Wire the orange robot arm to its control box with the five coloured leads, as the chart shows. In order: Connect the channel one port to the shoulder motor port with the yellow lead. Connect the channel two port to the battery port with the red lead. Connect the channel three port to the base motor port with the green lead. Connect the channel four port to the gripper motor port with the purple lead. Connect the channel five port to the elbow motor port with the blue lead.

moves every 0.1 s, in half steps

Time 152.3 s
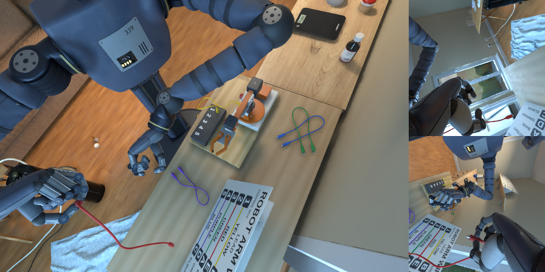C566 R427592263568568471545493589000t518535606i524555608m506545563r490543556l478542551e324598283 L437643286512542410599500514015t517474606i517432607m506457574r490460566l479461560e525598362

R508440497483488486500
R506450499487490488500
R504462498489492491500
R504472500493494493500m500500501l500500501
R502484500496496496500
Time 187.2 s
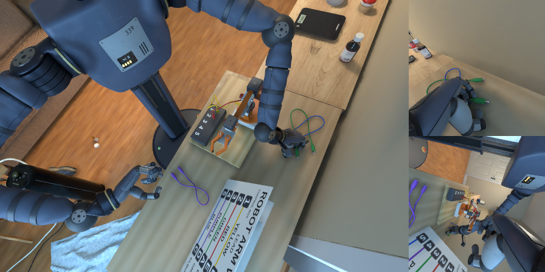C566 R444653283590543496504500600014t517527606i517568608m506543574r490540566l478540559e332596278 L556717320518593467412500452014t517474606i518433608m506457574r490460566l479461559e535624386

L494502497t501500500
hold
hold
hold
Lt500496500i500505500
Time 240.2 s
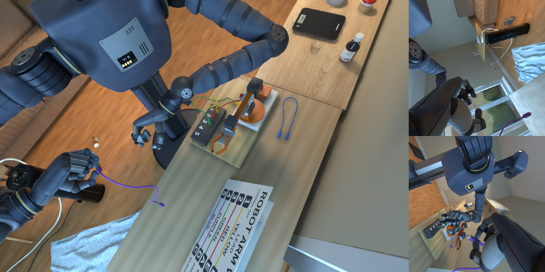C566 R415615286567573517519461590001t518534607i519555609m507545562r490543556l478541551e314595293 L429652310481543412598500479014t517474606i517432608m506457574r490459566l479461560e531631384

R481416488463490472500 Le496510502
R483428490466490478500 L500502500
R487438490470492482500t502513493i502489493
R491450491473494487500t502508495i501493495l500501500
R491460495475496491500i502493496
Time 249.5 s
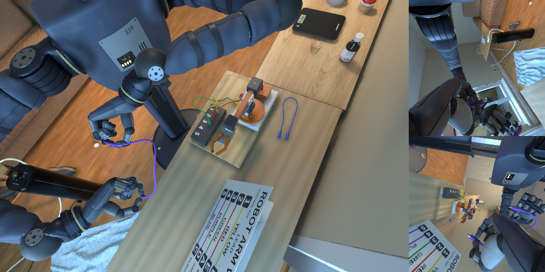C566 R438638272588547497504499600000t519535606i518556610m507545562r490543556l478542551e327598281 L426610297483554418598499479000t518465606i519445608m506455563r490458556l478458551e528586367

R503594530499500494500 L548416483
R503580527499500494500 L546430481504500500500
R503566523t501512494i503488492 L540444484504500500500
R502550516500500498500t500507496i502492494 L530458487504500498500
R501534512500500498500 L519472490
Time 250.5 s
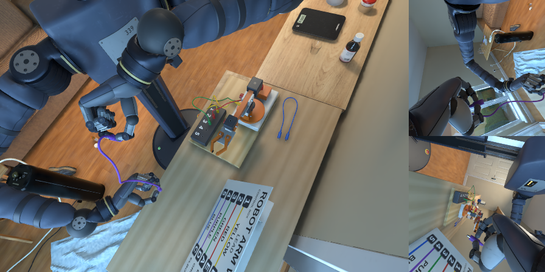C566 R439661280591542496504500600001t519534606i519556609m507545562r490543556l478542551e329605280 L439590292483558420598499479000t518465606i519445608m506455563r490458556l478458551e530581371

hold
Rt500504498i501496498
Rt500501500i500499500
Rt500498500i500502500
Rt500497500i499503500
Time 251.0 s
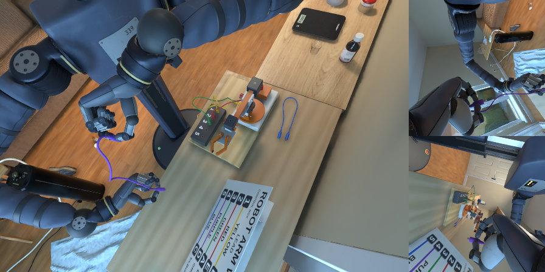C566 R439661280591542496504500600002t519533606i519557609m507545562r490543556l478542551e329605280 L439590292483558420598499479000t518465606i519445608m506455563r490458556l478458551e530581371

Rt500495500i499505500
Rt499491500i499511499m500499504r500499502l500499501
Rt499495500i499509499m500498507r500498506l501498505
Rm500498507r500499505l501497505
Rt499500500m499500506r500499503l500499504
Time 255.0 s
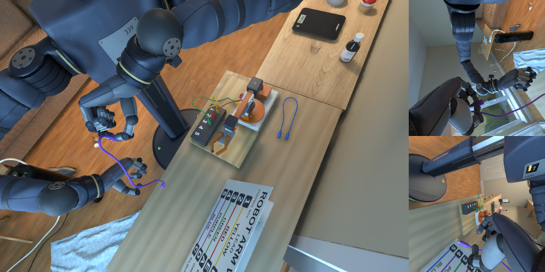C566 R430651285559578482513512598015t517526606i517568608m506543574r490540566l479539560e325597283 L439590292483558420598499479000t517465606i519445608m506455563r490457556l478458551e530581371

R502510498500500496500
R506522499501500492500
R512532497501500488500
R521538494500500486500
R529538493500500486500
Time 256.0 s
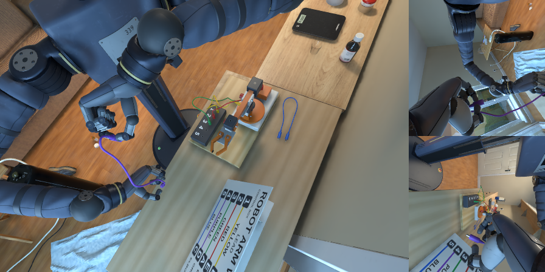C566 R441663282569571483515510598015t517526606i517568608m506543574r490540566l479539560e333602278 L439590292483558420598499479000t517465606i519445608m506455563r490457556l478458551e530581371

R506502499
R502500500
hold
hold
hold
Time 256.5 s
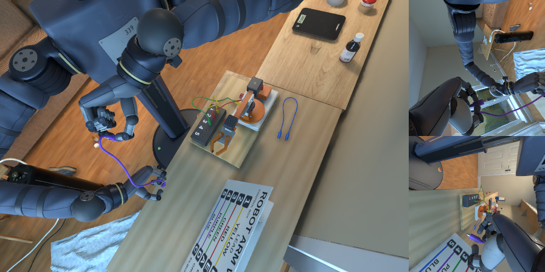C566 R442664282569571483515510598015t517526606i517568608m506543574r490540566l479539560e333602277 L439590292483558420598499479000t517465606i519445608m506455563r490457556l478458551e530581371

Rt500505500i500495500
hold
Ri500495500
Ri501494500
Rt500501500
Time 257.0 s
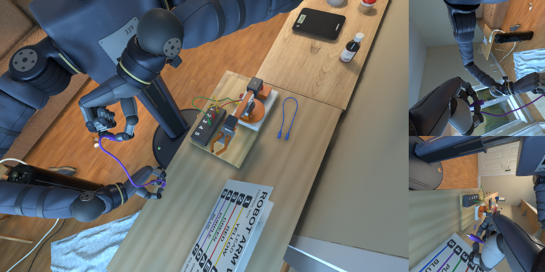C566 R442664282569571483515510598006t517531606i518561608m506543574r490540566l479539560e333602277 L439590292483558420598499479000t517465606i519445608m506455563r490457556l478458551e530581371

Rt500502500i501494499
Rt500503500i500494499
Rt500503500i500495500
Rt500504500i500495500
Rt501502498i501497498
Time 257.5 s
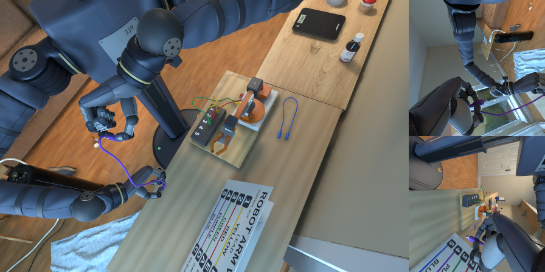C566 R442663282569571483515510598001t517534607i518556609m506543574r490540566l479539560e333602277 L439590292483558420598499479000t517465606i519445608m506455563r490457556l478458551e530581371

Rt501504497i501495496m500500498r500501498l500501498
Rt501507497i502493496m500500497r500500497l501500497
Rt500507497r500500497l501500497
Rt500508496i501492496m500500497r500500497l500500498
Rt501509495i501492495l500501498
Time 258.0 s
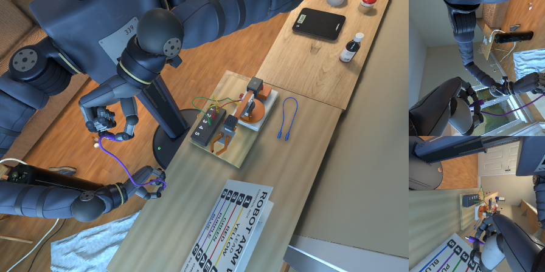C566 R442663282569571483515510598000t517534607i520555609m506543570r490540562l479539556e333602277 L439590292483558420598499479000t517465606i519445608m506455563r490457556l478458551e530581371

Rt501510495i501491495m500500498r500501498
hold
Rt501511495i501490494m500501498r500501498l500501499
Rt501509495i501492494m500500499r500500499l500500499
Rt501502498i499500497m500500502r500500502l500500501
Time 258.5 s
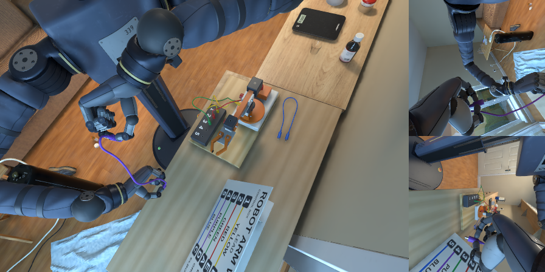C566 R442663282569571483515510598000t517534607i520555608m506544567r490541560l478540554e333602277 L439590292483558420598499479000t517465606i519445608m506455563r490457556l478458551e530581371

Rt500495500i497509499m500500506r500499505
Rt500494499i498512500m500500506
Rt500492501i498511501m500499503r500499503l500500502
Rt500496500i499505500m500500502r500500502
Rl500500502
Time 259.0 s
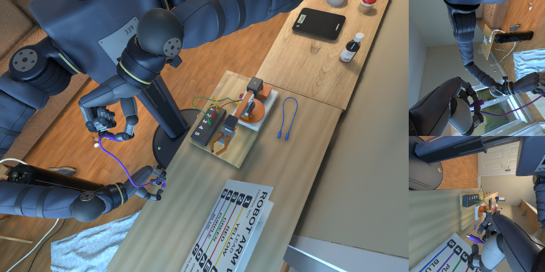C566 R442663282569571483515510598014t517527606i517568608m506543574r490540566l478540557e333602277 L439590292483558420598499479000t517465606i519445608m506455563r490457556l478458551e530581371

hold
hold
Rl501499502
hold
Rl500499501
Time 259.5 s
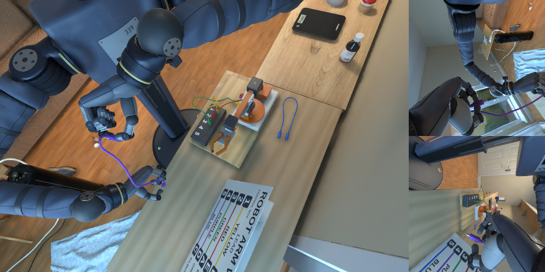C566 R442663282569571483515510598014t517527606i517568608m506544574r490540566l479539560e333602277 L439590292483558420598499479000t517465606i519445608m506455563r490457556l478458551e530581371

hold
Lt502486493i503515489
hold
hold
R502502502500500498500
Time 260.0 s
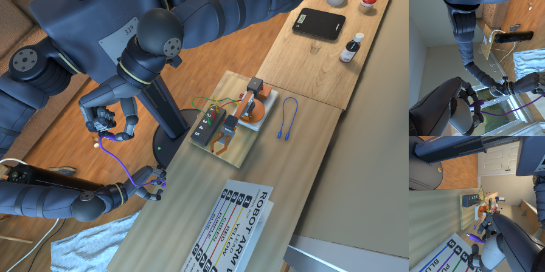C566 R442664282569570483515510598014t517527606i517568608m506544574r490540566l478539560e333602277 L439590292483558420598499479000t517465606i519445608m506455563r490457556l478458551e530581371

R504504502
R506504503
R506504503
R502502502500500498500
R500500500
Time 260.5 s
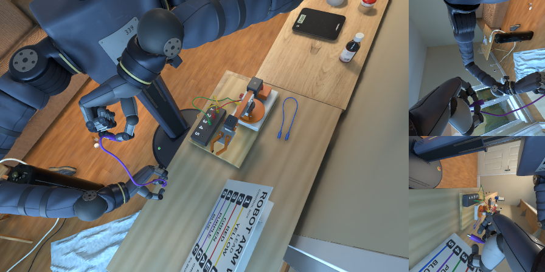C566 R443664283570569483515509598014t517527606i517568608m506544574r490540566l478539560e334603277 L439590292483558420598500479000t517465606i519445608m506455563r490457556l478458551e530581371

hold
hold
Rt500504500i500496500
Rt500505500i500495500
Ri500495500
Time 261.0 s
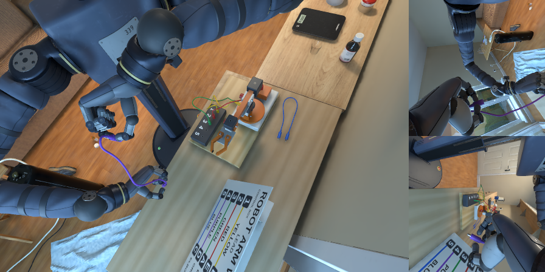C566 R443664283570569483515509598009t518530606i518564608m506544574r490540566l478539560e334603277 L439590292483558420598499479000t517465606i519445608m506455563r490457556l478458551e530581371

Ri501495500
Rt500501500i501495500
Rt500501500i501495500
Rt500503500i500495500
Rt500503500i500495500
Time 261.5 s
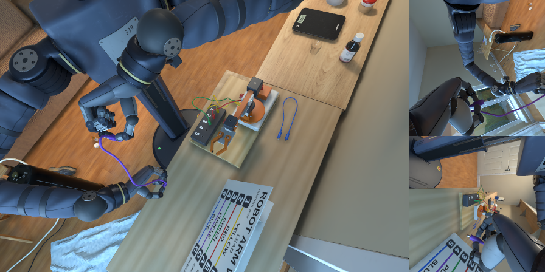C566 R443664283570569483515509598003t517533606i519558608m506544574r490540566l478539560e334603277 L439590292483558420598499479000t517465606i519445608m506455563r490457556l478458551e530581371

Rt500504500i500495500
Rt500505498i501494497m500500499r500500499l501500499
Rt501511494i502489493m500500497r500500497l501500497
Rt502516490i503484489m500500497
Rm500500497r500500497l501500497
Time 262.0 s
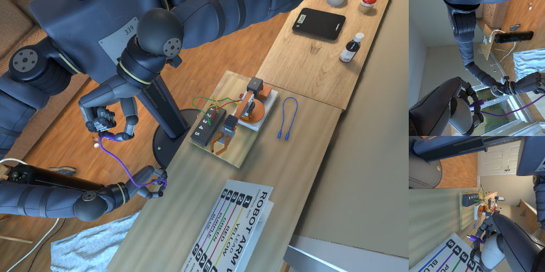C566 R443664283570569483515509598000t517535606i519555608m506544571r491540563l479539557e334603277 L439590292483558420598499479000t517465606i519445608m506455563r490457556l478458551e530581371

Rm500500497r500500497
Rt502515491m500500497l500500498
Ri502484490m500500497r499500497l500500498
hold
R502500502m500500497r500501497l500501498 L502500502
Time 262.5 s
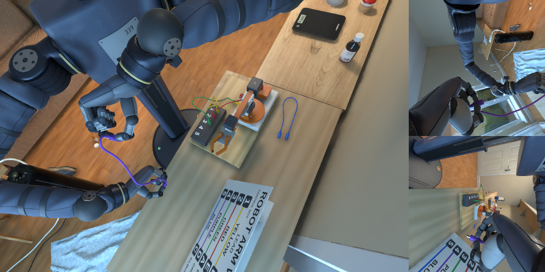C566 R443664283570569483515509598000t517535606i519555609m506544567r490540559l479539554e334603277 L439590292483558420598499479000t517465606i519445608m506455563r490457556l478458551e530581371

R507506511500494502500 L507508507502502500500
R514514522500486502500m500500497r500501498l500501498 L516520516502506500500
R524526539502478500500e540510480 L529536527504512498500
R536534554502470500500e559516475 L542552539508516497500
R544540571502464500500m500501499r500501499l500501499e578524473 L553566548511520495500
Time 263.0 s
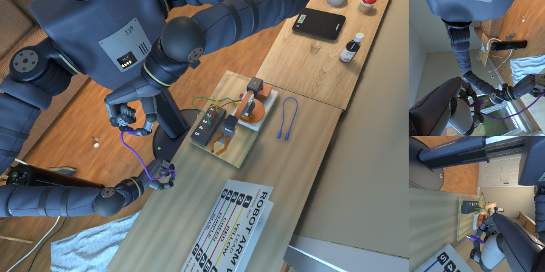C566 R449671293572570498495508600000t517535606i519555609m506544564r490541557l479541552e343606273 L446599299476562425595499469000t517465606i519445608m506455563r490457556l478458551e534589376

R547544584504460498500 L560576557511522495500
R546542592508460497500 L562580559513524495500
R544538594509462495500r499501499 L560580559513524495500
R541532595511464493500 L558578559513524495500
R539528599513468489500 L558580559513524493500
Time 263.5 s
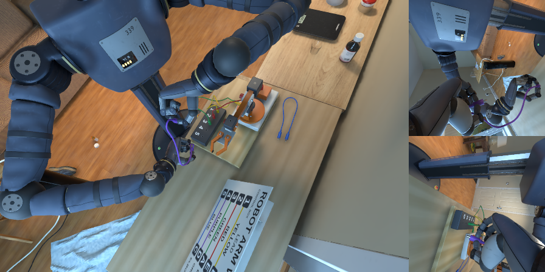C566 R461681320570565529460502592000t517535606i519555609m506545563r490542556l478541551e367617269 L462621316464570438586499449000t517465606i519445608m506455563r490457556l478458551e541605391

R537522601516470488500 L560580559513524493500
R533520600517472488500 L558578557513524495500
R528520590517478490500 L553570550511520495500
R524526573515484492500 L543560543511518495500
R514528550511488493500 L531544532509514495500
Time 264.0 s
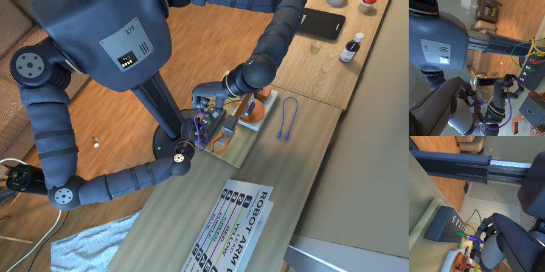C566 R470687345567552553441494581000t517535606i519555609m506545563r490542556l478541551e384632275 L476640330456577453574502433000t517465606i519445608m506455563r490457556l478458551e543613404

R507530531507494495500 L520528518504508496500
R503526512 L509514507
R500518504
R500510500
hold
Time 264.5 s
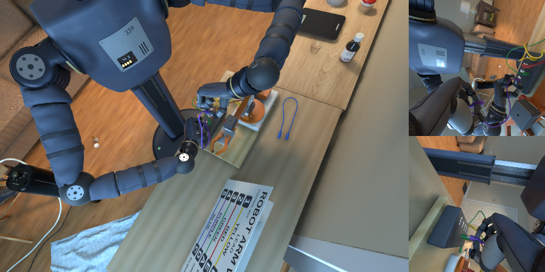C566 R470692347567550555440493580000t517535606i519555609m506545563r490542556l478541551e387638278 L478643332456578455573502431000t517465606i519445608m506455563r490457556l478458551e543614406

hold
hold
R498506498509500491500t502518489i503483488r500501500
R496514498516500480500
R494520497519500476500i503482487
R496520498519500476500i504482487
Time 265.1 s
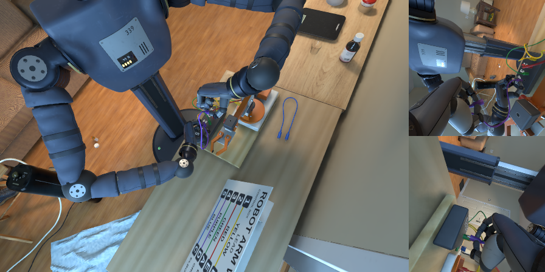C566 R470694347572536559439493579000t517535606i519555608m506545563r490543556l478541551e383644282 L478643332456578455573502432000t517465606i519445608m506455563r490457556l478458551e543614406

R500518498512500485500
R502516500505500494500
R502512500
R500514500
R498516500
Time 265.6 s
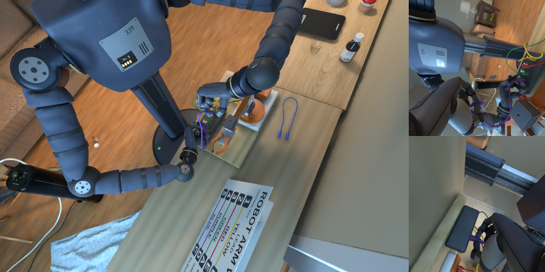C566 R470697347574527561438492578000t517536606i519555609m506545563r490543556l478541551e382649285 L478643332456578455573502432000t517465606i519445608m506455563r490457556l478458551e543614406

R498520498 L500500500
R500522498
R502524498
R502518498
R500520496
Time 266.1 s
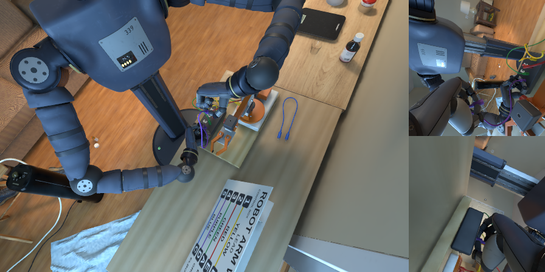C566 R470699347574527562438492578000t514536606i518556609m506545563r490543556l478541551e383650286 L477643332456578455573502432000t517465606i519445608m506455563r490457556l478458551e543614406

hold
hold
hold
R498510498t503509495i502490494 L512498497497502506500
R498504500t501500500i500499500 L527494497493506511500
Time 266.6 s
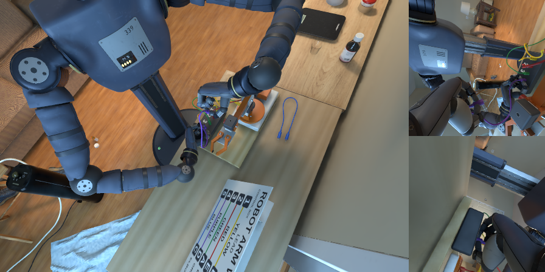C566 R470700347574528561438492578000t513536606i518556609m506545563r490543556l478541551e383650286 L479642332453576454572502431000t517465606i519445608m506455563r490457556l478458551e543614406

R500500500t500499500i500501500 L543490495486510517500
R500498500t500497501i500503500 L555490494481512522500
Rt500496501i500503499 L557496494479514526500
R500498502t501492500i499509499m500499503r500499502l500499501 L553506496479512524500
R494496497t502494500m500500506r500500504l501497503 L537516496486508517500
